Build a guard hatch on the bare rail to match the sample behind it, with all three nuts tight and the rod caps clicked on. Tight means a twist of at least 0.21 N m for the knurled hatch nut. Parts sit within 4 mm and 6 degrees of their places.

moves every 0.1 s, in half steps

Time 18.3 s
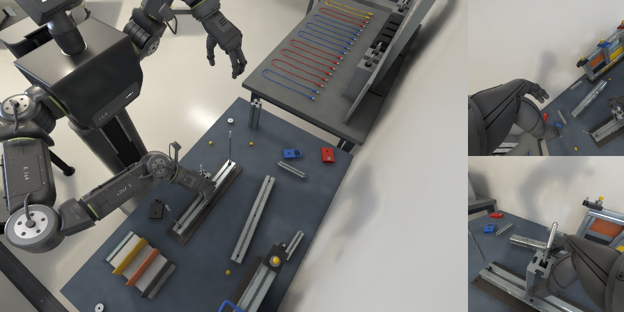C560 R479698342524588541585502447062t513501605i520576605m505576605r491534552l482533547e394645285 L495605374500600500416500554057t513495605i520425606m505426605r492466556l482467550e466575461

R498478501l500500501 L504516515498500501500
R495454497498496501500r500500502l500500501 L511536530495500504500
R486422485495484504500l500500501e477436486 L521564552491500507500
R473398472490470507500l500500501 L528588571490498509500e541572580
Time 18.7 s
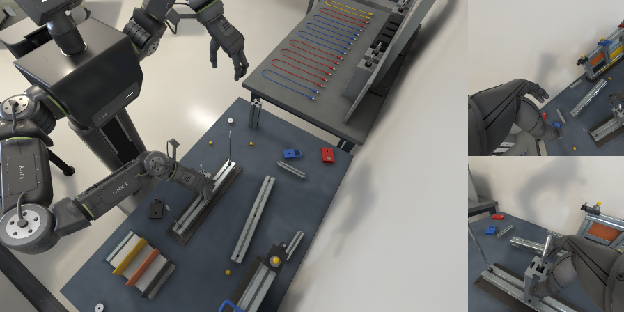C560 R478691341522589541586502450061t513502605i520576605m505576605r491534554l482533548e393641284 L497611378498600498416500554058t513496605i520425606m505426605r492466556l482467550e469579467

R461384463482452509500r500500501l500500501 L535606581488498510500e545596593
R447382467476442509500 L537614587488498510500e546622597
R440394488471438502500l501500501 L539616587486500510500e533632597
R435408514469438494500 L539618587486500510500e519642590
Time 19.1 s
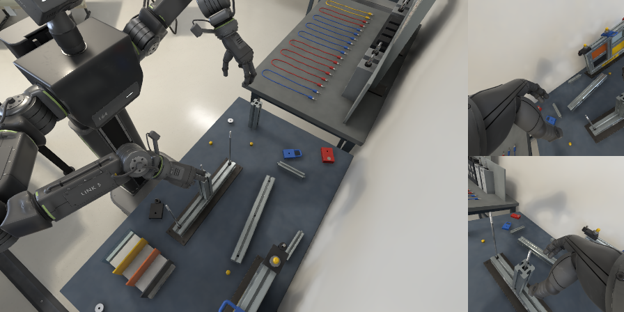C560 R469672335507594533598500479061t513502605i520576605m505576605r491534555l482533550e382624281 L504631393492599489415499553058t513496605i520425605m505426605r492466556l482467550e476599485

R426420546468436488500 L539618587486500508500
R417426567467436486500 L539618587486500508500
R413424566467436493500 L541618586486500508500
R413422553468438498500 L540618584486500508500
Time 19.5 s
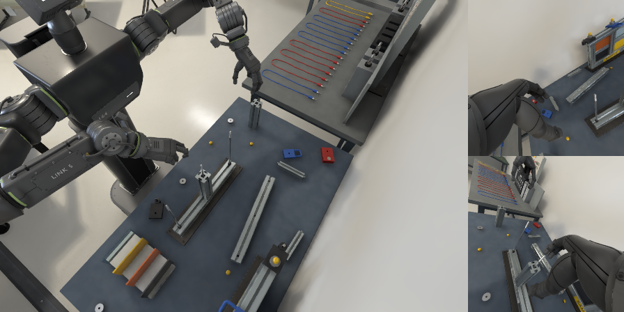C560 R455658344505599514598492518061t513502605i520576605m505576605r491534555l482533550e375617282 L511653408486597480416499554058t513496605i520425605m505426605r492466556l482467550e474624500

R425432536473448506500 L542618584484500509500
R441446521479460506500 L542620584484500509500e444578545
R465468510487476506500 L542618584482500509500e446552536
L543618586482498511500e456528527
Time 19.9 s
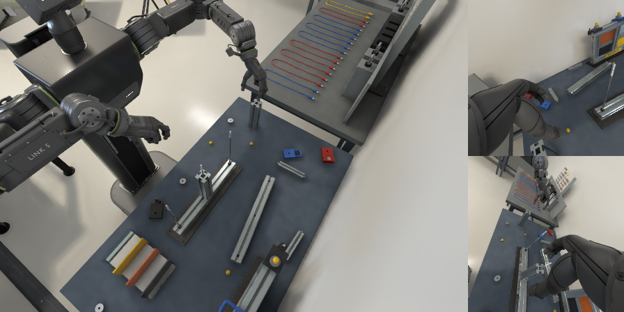C560 R444647349501600501590499544061t513502605i520576605m505576605r491534555l482533550e372611283 L519675423480593469416500554058t513496605i520425605m505426605r492466556l482467550e463640509

L540614584482498511500e469516517
L539608578484496509500e488500508
L529590560487496506500e504492499
L520568542491498505500e511490495
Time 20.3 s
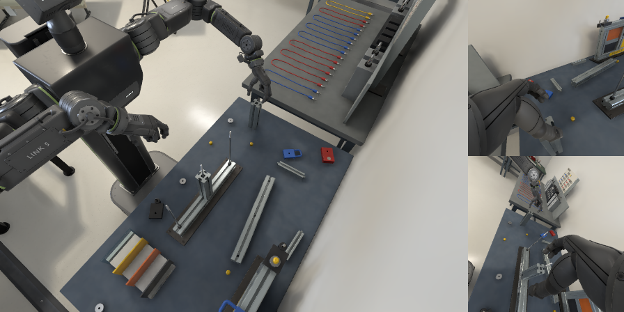C560 R444647349500600500589500545061t513502605i520576605m505576605r491534555l482533550e372610283 L526694436474588459415500553058t513496605i520425605m505426605r492466556l482467550e460641511

L508538521e511494495
L502516508
hold
hold
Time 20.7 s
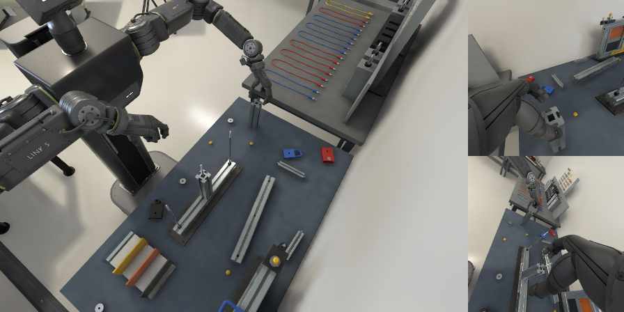C560 R444647349500600500589500545061t513502605i520576605m505576605r491534555l482533550e372611283 L528699439473586457415500553058t513496605i520425605m505426605r492466556l482467550e461640510

hold
hold
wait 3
R497500497 L494496500
hold
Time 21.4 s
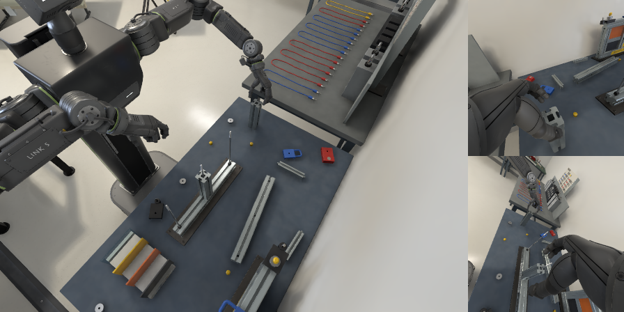C560 R444647349500600500589500545061t513502605i520576605m505576605r491534555l482533550e372611283 L527699439474586457415500553058t513496605i520425605m505426605r492466556l482467550e461640510

hold
R496500499
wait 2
L498510499
L498522499
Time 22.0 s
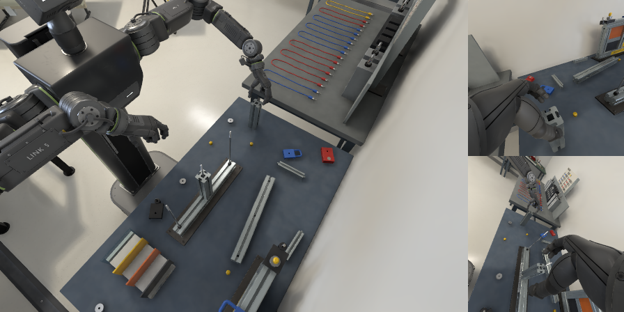C560 R444647349500600500589500545061t513502605i520576605m505576605r491534555l482533550e372611283 L527700439473586457415500553058t513496605i520425605m505426605r492466556l482467550e461640510

L498534499
L500538500
L498542501
L498538501502498499500
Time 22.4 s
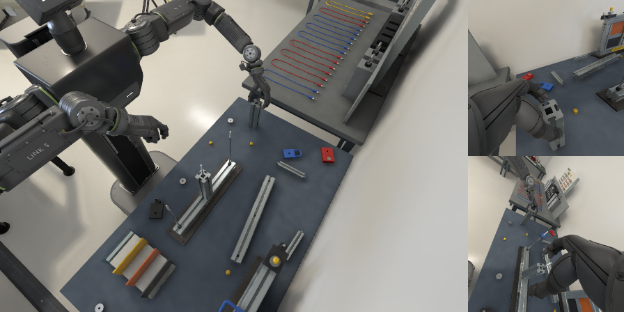C560 R444647349500600500589500545061t513502605i520576605m505576605r491534555l482533550e372611283 L527707439473586457415500553058t513496605i520425605m505426605r492466556l482467550e463640509

L498526499
hold
hold
hold
Lt500498500i500502500m500503500
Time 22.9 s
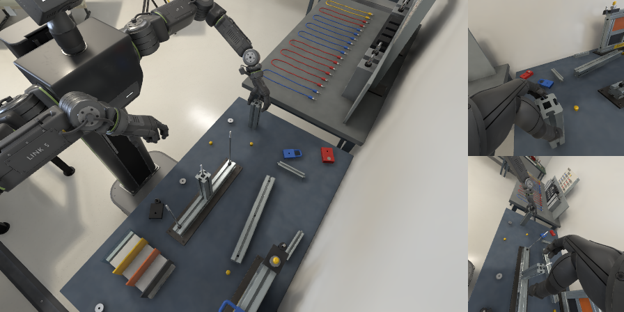C560 R444647349500600500589500545061t513502605i520576605m505576605r491534555l482533550e372611283 L527710439474587458415500552058t513496605i520425605m505426605r492466556l482467550e465640508

Lt500496500i500504500m500505500
Lm500505500
Lt500496500i500504500m500505500
Lt500496500i500504500m500505500
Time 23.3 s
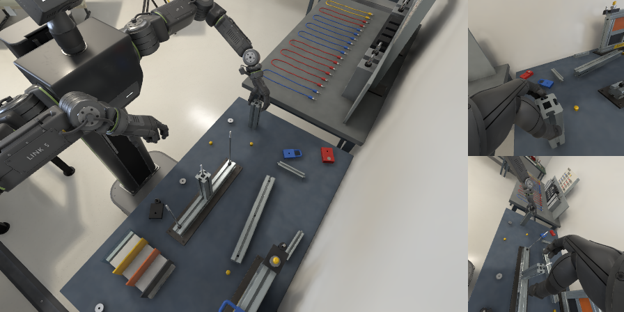C560 R444647349500600500589500545061t513502605i520576605m505576605r491534555l482533550e372611283 L527710439474587458415500552050t513492605i520429605m505431605r492466556l482467550e465640508

Li500505500m500505500
Lt500496500i500505500m500505500
Lt500496500i500505500m500505500
Lt500496500i500505500m500505500
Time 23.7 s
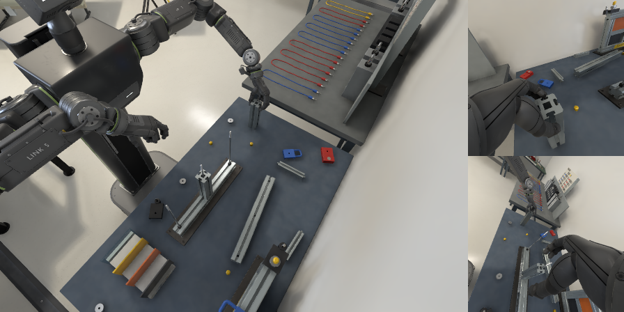C560 R444647349500600500589500545061t513502605i520576605m505576605r491534555l482533550e372611283 L528710439474587458415500552040t513488605i520435606m505436605r492466556l482467550e465640508

L496498501t500496500i500505500m500503500
Lt500501500i500506500m500500499
Lt500499500i500501500m500502500
Lt500491499i500503499m500505499r500500499
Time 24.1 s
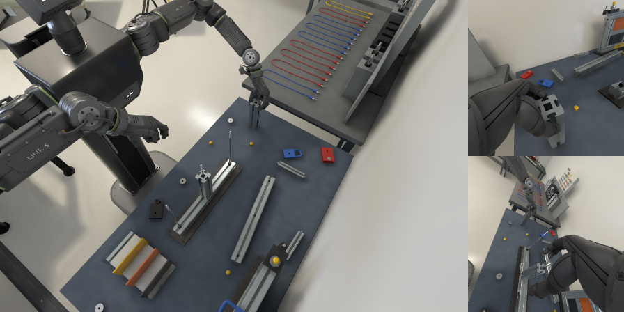C560 R444647349500600500589500545061t513502605i520576605m505576605r491534555l482533550e372611283 L527710439474587458415500552038t513489605i520439606m505438605r492466556l482467550e465640508

Lt501483497i500506498m500508498r500500497l500500498
L498496499t501480496i499508498m500509497l501500498
L497478497t502482496i499508498
L493456491t502481496i499510498m499511497r500500498l501500498
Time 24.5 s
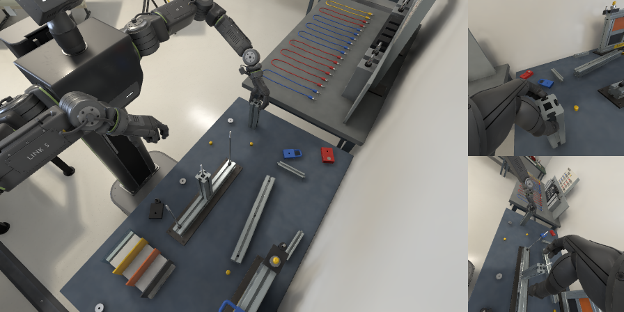C560 R444647349500600500589500545061t513502605i520576605m505576605r491534555l482533550e372611283 L527709439474587458415500552034t512485604i520439605m506439605r492466553l482467548e464640508

L482426474499502498500r500500498e483494513
L471402454t502484497i499509498m499510497r500500498l500500498
L461386434500504500500t502482496i499510498m500510497r500500498l500500498
L457378421502504499500r500500498
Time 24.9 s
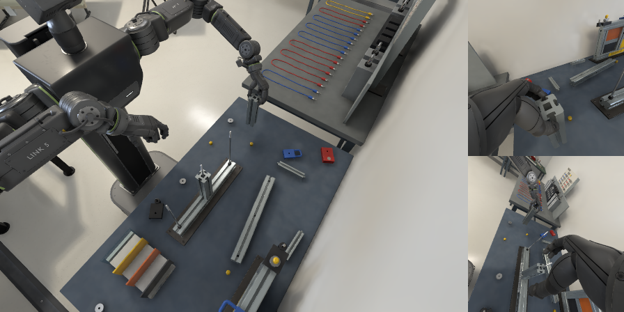C560 R444647349500600500589500545061t513502605i520576605m505576605r491534555l482533550e372611283 L523694432474587458415500553033t513485604i520439605m505439605r492467551l482467546e461639511

L455376413502504499500r500500498l500500498
L457374412502504499500r500500498
L457374412500506500500
L459374412500506500500
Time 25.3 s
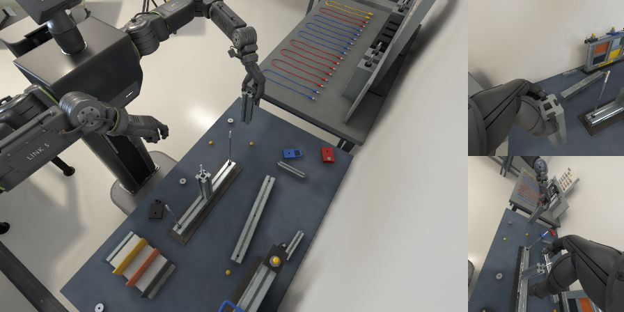C560 R444647349500600500589500545061t513502605i520576605m505576605r491534555l482533550e372611283 L516672416473588460417500555033t513485604i520439605m505439605r492467549l482467544e465636508

L460376409500506500500
L459378408r500499499l500499499
L458384402
L454390397499500498500
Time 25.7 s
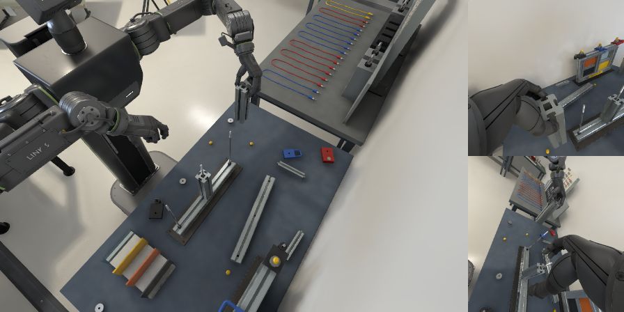C560 R444647349500600500589500545061t513502605i520576605m505576605r491534555l482533550e372611283 L510653402472588461418499557033t512485604i520439605m505439605r492466548l482466543e476629499

L452404395501498498500e560434417
L450422398501496498500t503481496r499499499l500499500
L460452416
L468478438500496500500
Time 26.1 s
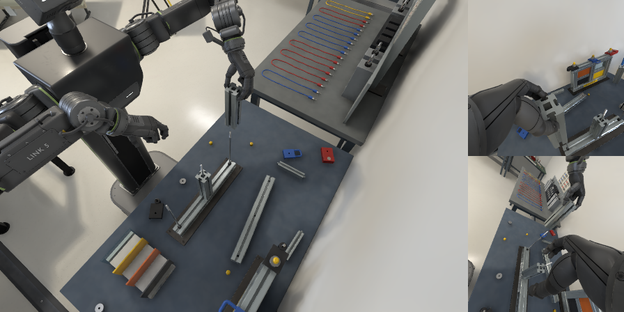C560 R444647348500600500589500545061t513502605i520576605m505576605r491534555l482533550e372611283 L502636381474589462417500556033t513485605i520439605m505439605r491465547l482465543e485618484

L481494468
L490498488
hold
hold
